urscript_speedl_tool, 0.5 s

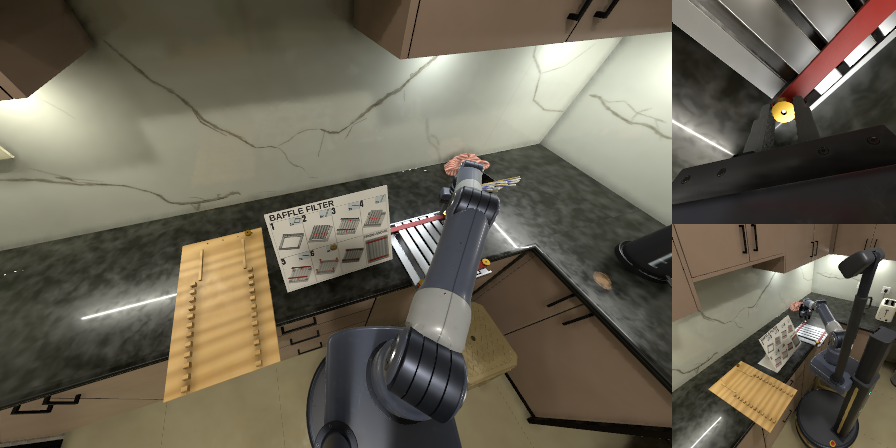R 477 732 642, 0 100 0, -97 0 24, 24. Base. Head 0 52. Camera 787, 0 78 62, 100 0 0

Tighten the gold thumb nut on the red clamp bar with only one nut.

speedl(in_tool([0.000, 0.000, -0.001, 0.00, 0.00, -0.06]), a=5)
rq_move(164)
set_base([0.000, 0.000, 0.000])
set_head([0.00, 0.00])
